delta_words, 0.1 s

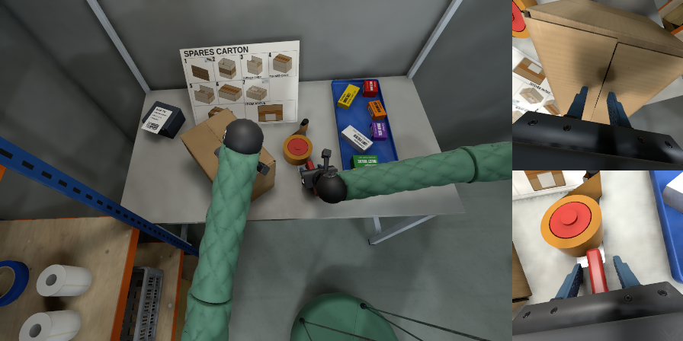R 151 820 403, -12 74 66, 98 0 18, 56. L -106 637 372, -25 90 36, -82 0 -58, 36. Base. Camera 845, -5 90 44, 100 6 0

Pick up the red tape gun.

R right 0 tipaway 0 L down 10 near 1 tipnear 1 close 1 B500500500
